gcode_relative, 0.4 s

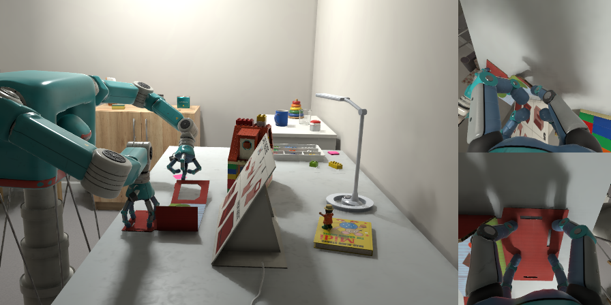R 332 -50 15, 0 0 -100, -72 69 0, 72, tips 0 -43 123, 44 0 123, 0 43 123, -43 0 123. L 417 269 59, 0 -67 -75, 0 75 -67, 6, tips 0 1 124, 19 0 91, 0 -19 91, -19 0 91. Base. Camera 644 -1297 538, -4 97 -23, 100 4 2

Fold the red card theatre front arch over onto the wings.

T1 G91 G1 X0.0 Y0.0 Z0.0 A0.0 B0.0 C0.0 S72.3
T1 M100 (index) -1.0 0.0 0.9
T1 M100 (ring) 1.1 0.0 -0.5
T2 G91 G1 X-0.3 Y-5.8 Z11.9 A4.8 B-0.5 C-0.3 S3.8
